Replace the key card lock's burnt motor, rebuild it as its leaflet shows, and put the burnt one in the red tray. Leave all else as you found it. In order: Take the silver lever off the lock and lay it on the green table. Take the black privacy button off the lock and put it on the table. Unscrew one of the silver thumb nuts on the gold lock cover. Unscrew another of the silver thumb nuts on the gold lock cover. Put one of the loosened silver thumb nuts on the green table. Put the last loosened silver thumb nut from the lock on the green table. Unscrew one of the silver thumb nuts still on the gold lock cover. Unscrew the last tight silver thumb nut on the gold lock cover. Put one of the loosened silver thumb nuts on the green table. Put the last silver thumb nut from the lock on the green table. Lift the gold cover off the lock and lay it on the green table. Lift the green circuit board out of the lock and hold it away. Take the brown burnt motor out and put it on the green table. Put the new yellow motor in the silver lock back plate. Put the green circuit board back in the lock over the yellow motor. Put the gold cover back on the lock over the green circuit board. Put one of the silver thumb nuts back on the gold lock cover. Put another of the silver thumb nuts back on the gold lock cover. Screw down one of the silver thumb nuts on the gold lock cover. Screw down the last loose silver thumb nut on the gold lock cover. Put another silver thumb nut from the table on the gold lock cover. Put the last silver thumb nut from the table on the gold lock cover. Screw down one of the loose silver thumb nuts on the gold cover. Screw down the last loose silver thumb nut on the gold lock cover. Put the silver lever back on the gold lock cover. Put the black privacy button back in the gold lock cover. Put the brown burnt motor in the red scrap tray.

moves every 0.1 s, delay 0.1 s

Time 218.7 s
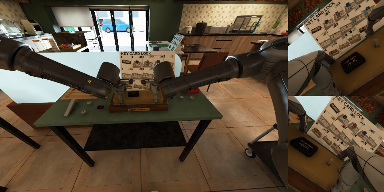C538 R514591374499600501496499600098t509494634i527609635m507608636r489547561e600520323 L466591372500600502505502400099t509508633i526393636m507394636r489453560e393504308

R500489499r500497507e498492498 L500489499t500501500r500503507
R500482499r500499505e498486496 L500481499i500498499r500501506
R500476499i500499500r500500504e497487496 L500475498
R500475500e499488496 L500474498i500499500
R499475500 L500476499t500499500r500500501
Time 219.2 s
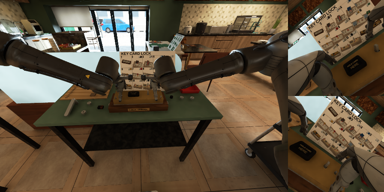C538 R514584374500600501496499600104t509490633i526613635m507612636r489543570e600515321 L466584372501600502504502400104t509511633i526389635m507387636r489457570e393500306

R499481499 L501482500
R500490499 L500491499
L500497499
hold
hold
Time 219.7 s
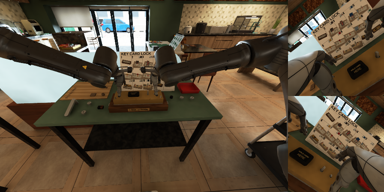C538 R514577374499600501495499600104t509490633i526612635m507612636r489544571e600511319 L466577372501600502505502400104t509510633i526388635m507387636r489457571e393496303

hold
hold
L501499499
hold
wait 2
R512497500t500503501i500494501m500497500 L488500498t501493501i499503501m500503500
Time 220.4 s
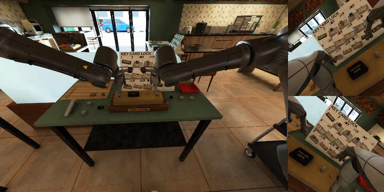C538 R514577374499600501496499600104t509490633i526612635m507612636r489544571e600511319 L466577372500600502505502400104t509510633i526388635m507387636r489457571e393496303

R526496502500499500500t501507501i500490501m500493500 L476500498500501500500t502490501i499506500m500507499e483503489
R537496504500495500500t501509501i500489501m500490500 L467499499500506500500t502488501i500509500m500510500e474505482
R543497506500489500500t501509501i500490500m500490500 L463498499500512500500t502490500i500509499m500510500e468508477
R548498507500485500500t501506500i500490499m500490499 L459499499500516500500t502490500i500509500m500510500
R550498508500483500500i500490499m500490499 L458499500500517500500t502490500i500510500m500510500
